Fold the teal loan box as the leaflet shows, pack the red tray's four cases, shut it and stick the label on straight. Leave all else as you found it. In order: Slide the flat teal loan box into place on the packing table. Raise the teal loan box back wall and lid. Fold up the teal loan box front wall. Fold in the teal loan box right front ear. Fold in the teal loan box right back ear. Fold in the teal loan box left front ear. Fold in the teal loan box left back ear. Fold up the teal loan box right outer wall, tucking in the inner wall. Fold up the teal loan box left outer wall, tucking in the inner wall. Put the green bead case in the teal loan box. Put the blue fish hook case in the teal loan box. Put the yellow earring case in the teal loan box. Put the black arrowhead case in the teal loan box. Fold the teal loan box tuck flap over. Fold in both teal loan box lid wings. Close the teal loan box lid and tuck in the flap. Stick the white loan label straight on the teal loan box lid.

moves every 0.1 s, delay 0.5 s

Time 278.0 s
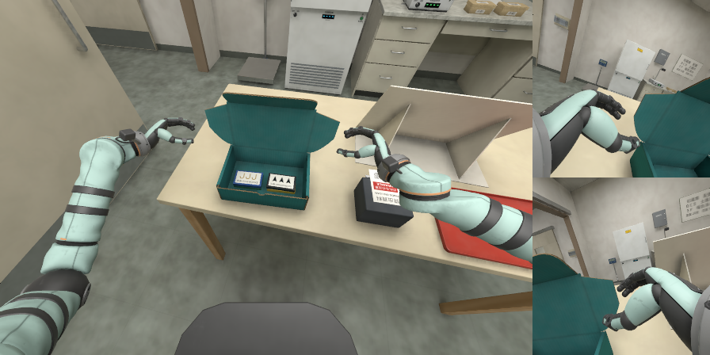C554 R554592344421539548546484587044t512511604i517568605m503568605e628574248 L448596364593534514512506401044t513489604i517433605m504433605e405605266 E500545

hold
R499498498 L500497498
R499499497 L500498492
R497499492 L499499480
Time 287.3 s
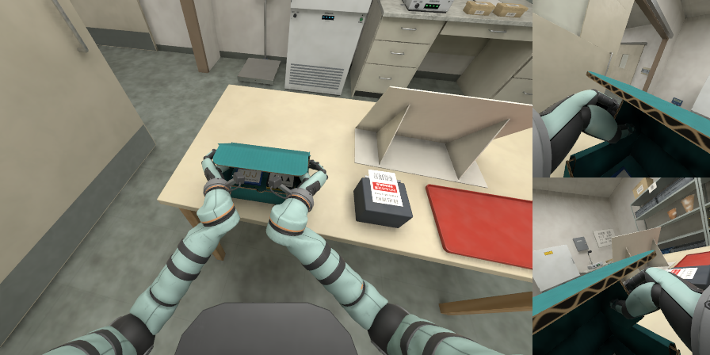C554 R530607339490533594596480518000t515534603i517546605m503543604e562623246 L473607348540533585585520452012t516472604i520445606m506449606e434624244 E500545

L497501487500501500500i500502501
L493502469500503500500t499503500i500501501m500501501
L486502462500508500500e466500467
L478501465500513500500e446492471
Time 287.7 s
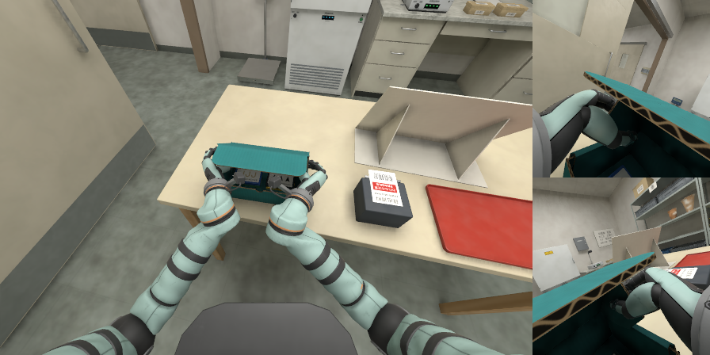C554 R529607339490534594596480518000t515534604i518546605m504543604e562623246 L473607348540534585585520452034t514481605i518436604m504434604e434624244 E500545

L466499477500515500500e435482478
Rt495520490m500496497 L455496491499514500500t500498500i500502500m500501500e429471487
L460493505496514499500e434464505
L475490516492515498500i500502500m500501500e444460524
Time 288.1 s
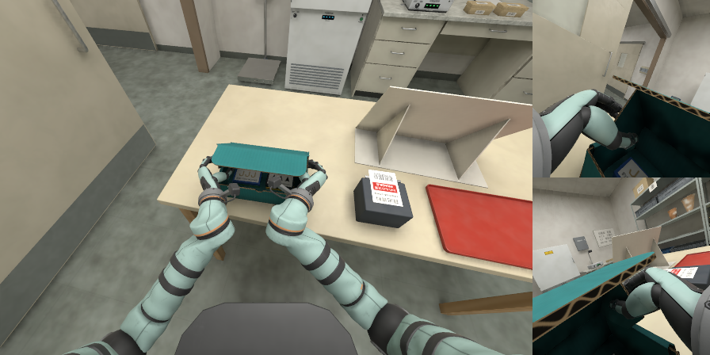C554 R529607339490534594596480518000t515534604i519545605m504543604e561623246 L470608337545534583582520447035t513484605i518437606m504437605e426624234 E500545

L488489523490514497500t500497499i500503499e454458537
L495489527488513497500t500490498i500507499m500503499e464455543
Rt495520490m500497498 L500490528488514498500t500496500i500503500m500504500e472452545
L502491528488514498500t500496500i500502500m500502500
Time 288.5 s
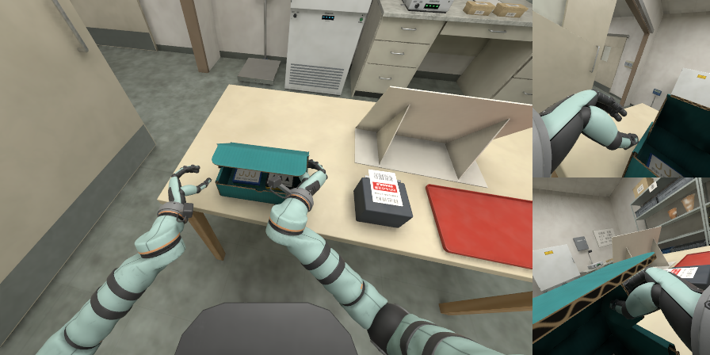C554 R529607339490534594596480518000t515534604i519545605m504543604e562623247 L455607332562536570569518429033t513483605i518439606m504438605e398613230 E500545

L504492527487513498500t500503500i500499500
L508493526487513498500t500498500i500503500m500505500
L512494526488514498500t500497500i500504500
L516496526488514498500m500505500
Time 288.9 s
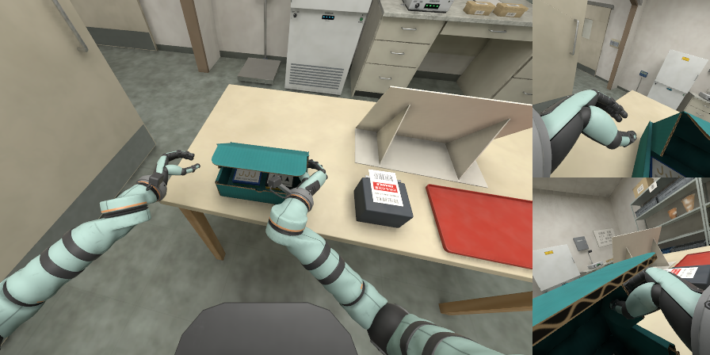C554 R529607339490534594596480518000t515533604i519545605m504543603e562623246 L452604343577542548552502414022t513477604i518444605m504441605e382593247 E500545

Rt494520490m499497499 L518497526487513498500t500497500i500504500m500505500
L521497526488513498500i500502500m500501500
L530498516491511499500t501490497i500507498m500503498
L539501503494507499500t500499500i500501500m500502500
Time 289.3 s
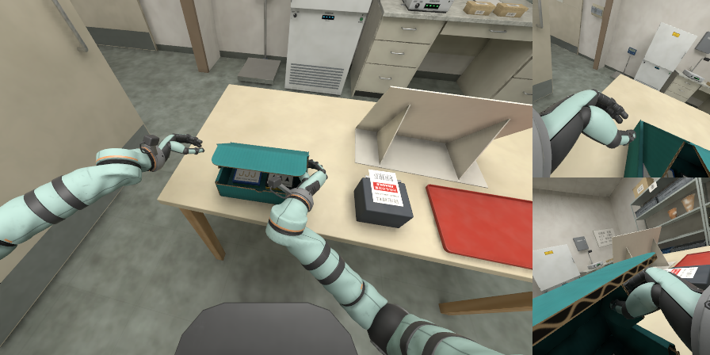C554 R529607338490534594596480518000t515533604i519545605m504543603e562623246 L456601354586546522533483407018t513476604i518446605m504445605e379572266 E500545

L534506493t500497499i500502499m500502499
Rt497518492i497481490 L524509488499501500500t499505502i500497501m500499501
Rt497509497i499491497m500499500 L514506489t499500500i500500501m499500500
Rt499500500i500501500m500501500 L505502495t501490497i500506498m500503499
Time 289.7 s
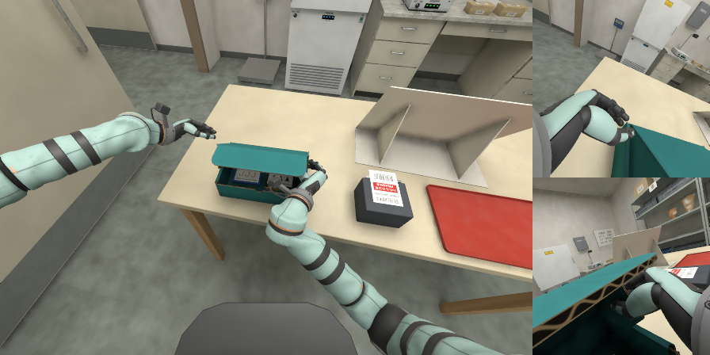C554 R529607338490534594596480518000t514533604i519545605m503542603e562623246 L466601364590544498514466407010t513471604i518450605m504448605e388563282 E500545

Rt500499500i500501500 L501500498t500499500i500500499m500500501
Rt500499500i500502500m500502500 Lt500496499i500502499m500502500
Rt499498500i500502500m500503500 Lt499506502i500496502m500500501
Rt499496499i500503499m500504500
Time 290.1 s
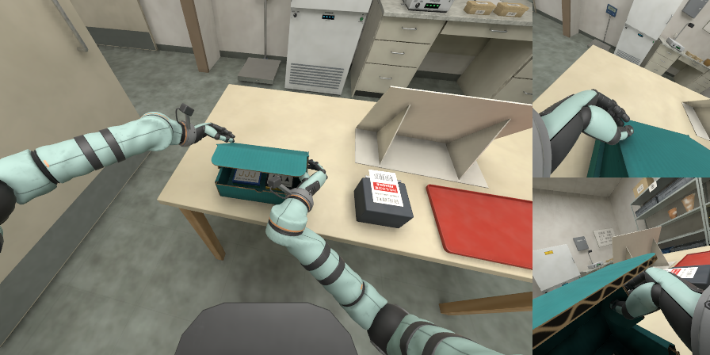C554 R529607338490534594596480518000t515533604i519545605m503542603e562623246 L477604360590544494512464408009t513471604i518450605m503449605e392564286 E500545

Rt499490500i500510499m500511501
Rt499488501i500515499m500514502
Rt499491501i499510500
Ri499504500
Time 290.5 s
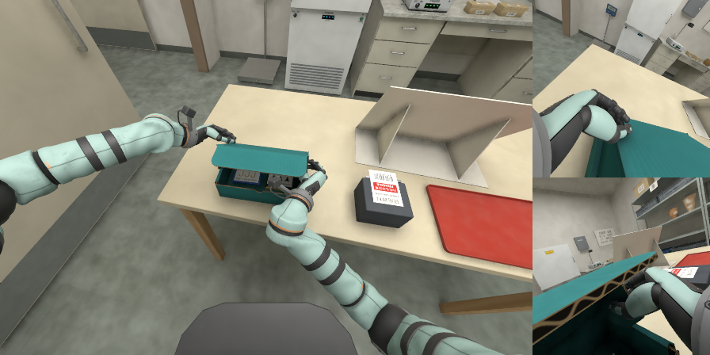C554 R529607338489534593596480519002t515531604i519548606m503544604e562623246 L477604360590544494512464408003t513467603i518452604m504450605e392564286 E500545

Rt499498500m500503500
Lm499499500
hold
R501499498t500499500m500501500
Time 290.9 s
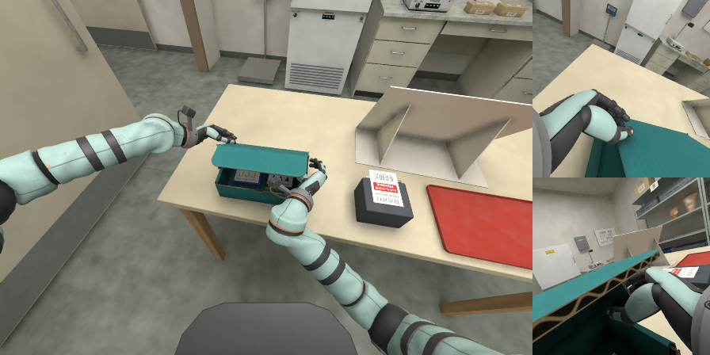C554 R529607338489534593596480519026t513520605i519561605m503558605e562623246 L477604360590544494512464408008t513471604i518450605m504450605e392564286 E500545

R499501486500499500500t500498500i500501501m500502500
R497502469500497500500m500501500
R500502462500492501500t500498500i500502500m500502500e522504474 Lm500499501
R506501465500486501500e538500474
R517499477500483500500e546495473
R528496490500482500500t500499500e551489476
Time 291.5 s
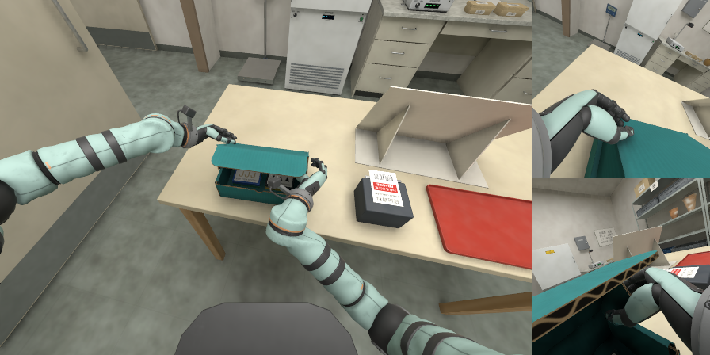C554 R529608337489534593596480519030t513518605i518561605m503561605e563624244 L477604360590544494512464408009t513471604i518450605m503450605e392564286 E500545

R534492499501482500500e553484481
R535487504501483500500t500499500e554478489
R527476513500487500500t500498500i500501500m501501500e543479509
R517465524500493500500t500499500e523485530
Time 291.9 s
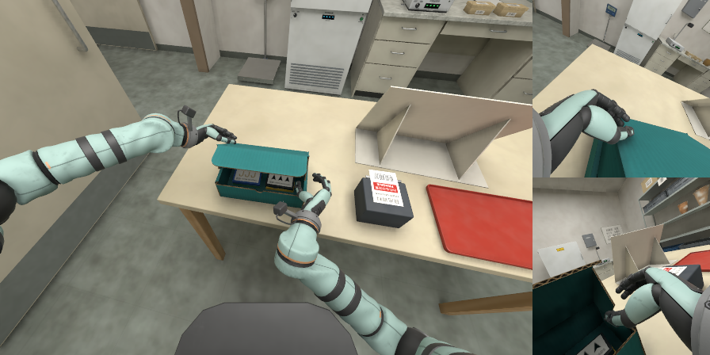C554 R530609323474534590592480534034t513516605i518563605m503563605e577624231 L477604360590544494512464408009t513471604i518450605m503450605e392564286 E500545

R506460527499496496500t500497500i500503500m500503500e509489543
R497458523496496491500t500499500i500501500m500501500e502489550
R491462515494496488500t500497500i500503500m500503500e494489550
R486468507493496486500t500499500i500501500m500501500e487490547
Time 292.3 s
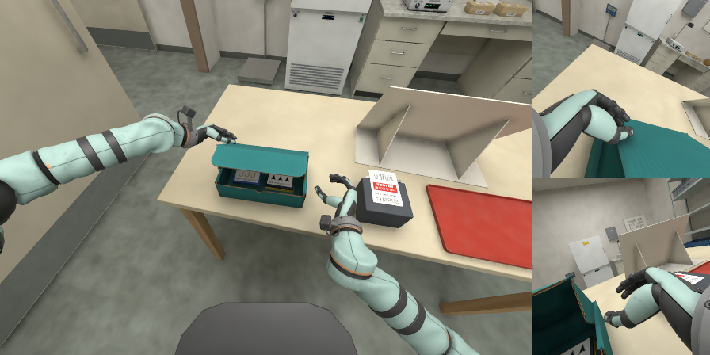C554 R543605323451534580580480557035t512515605i518564605m503563605e599615228 L477604360590544494512464408009t513471604i518450605m503449605e392564286 E500545

R484473503492496485500t500496500i500503500m500503500e482491544
R483476501492495484500t500499500i500501500m500501500
R482480501492494485500t500497500i500503500m500503500
R481485501492493485500t500499500i500501500m500501500
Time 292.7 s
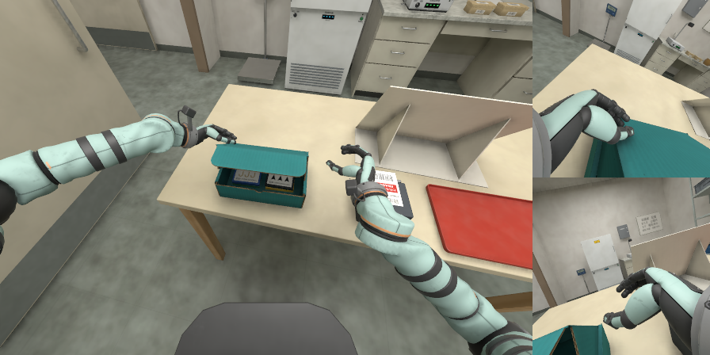C554 R544588334448542575573476564039t512513605i518566605m504566605e600610248 L477604360590544494512464408009t513471604i518450605m503450605e392564286 E500545

R480490500492492485500t500497500i500503500m500503500
R479493499492492486500t500499500i500501500m500501500e475490526
R478496498492492487500t500497500i500503500m500503500e475490523
R478498498492491487500t500499500i500501500m500501500e475491519
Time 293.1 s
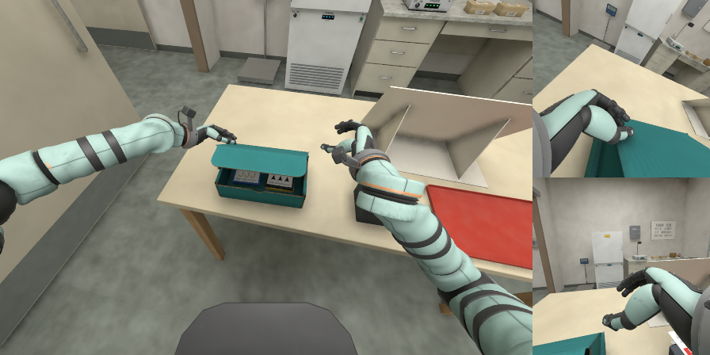C554 R537577335455562565562469572044t512511605i518568605m504568605e591607266 L477604360590544494512464408009t513471604i518450605m503450605e392564286 E500545

R478499499491491487500t500497500i500503500m500503500e474491517
R478499499491491487500t500499500i500501500m500501500
R478499498492491487500t500497500i500503500m500503500
R477499498492491487500t500499500i500501500m500501500e473490512
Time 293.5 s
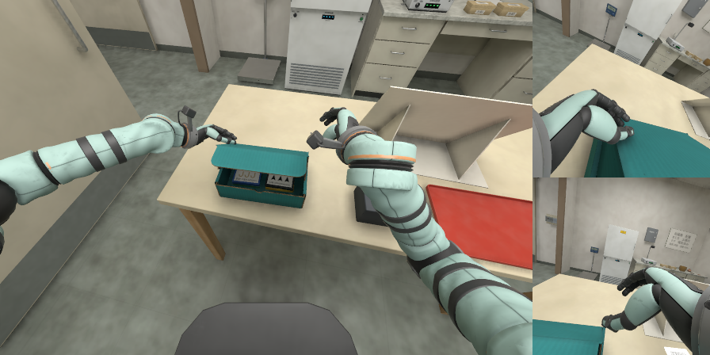C554 R528574335464578551545467583049t512509605i518570605m504570605e580603277 L477604360590544494512464408009t513471604i518450605m503450605e392564286 E500545

R477499498492491487500t500497500i500502500m500503500e479485514
R477500498492491487500m500501500e482483514
R471501497493491487500t501497500i500502500m500502500e490473520 Lm500501500
R464502496493492488500e496461526
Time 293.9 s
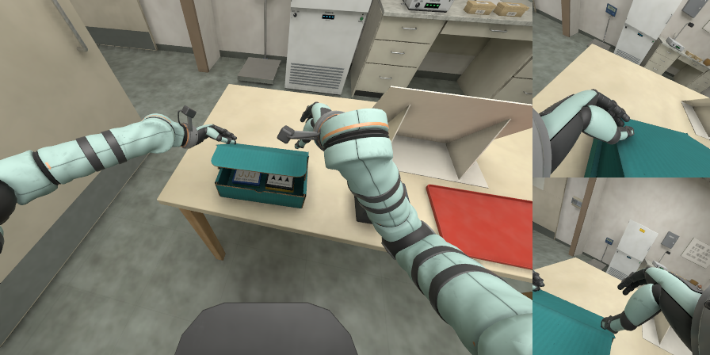C554 R519575335475590535526471592053t512507605i518573605m503572605e567599284 L477604360590544494512464408009t513471604i518450605m503450605e392564285 E500545

R459505493495494492500t500499500e492461523
R455508490497497497500m500501500e485467516
R467505492499499500500e487479509
R488500495 Lm500499500
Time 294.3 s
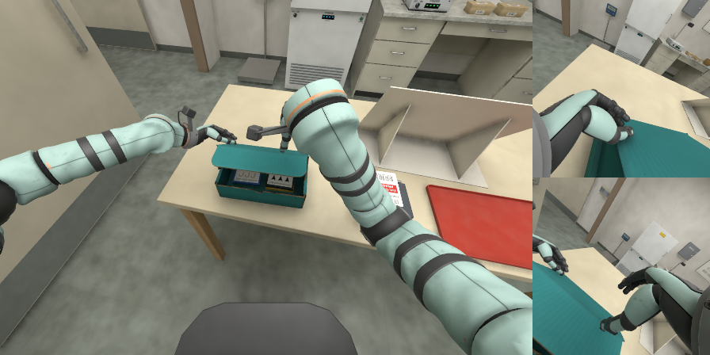C554 R508576334491597521508480598058t512504605i518575605m503575605e558591291 L477604360590544494512464408009t513471604i518450605m503450605e392564286 E500545

R499499497
R502498498500500501500 Lm499499499
hold
R501498499
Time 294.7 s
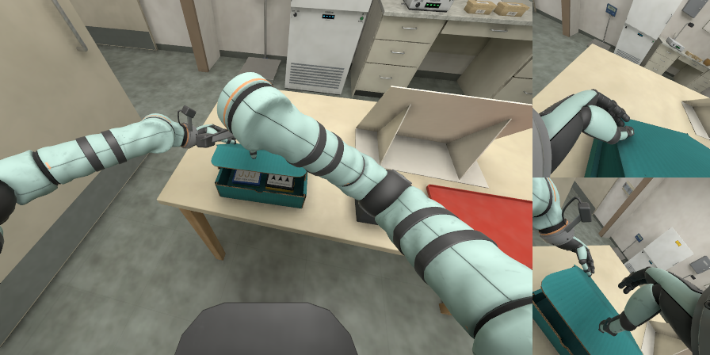C554 R490580332501599514499486599060t513503605i518576605m503576605e554577298 L477604360590544494512464408009t513471604i518450605m504450606e392564285 E500545

R490498508e495489504
R474498520500501500500e488471509 Lm500500501
R473505521e489468509
R481514514e495482504
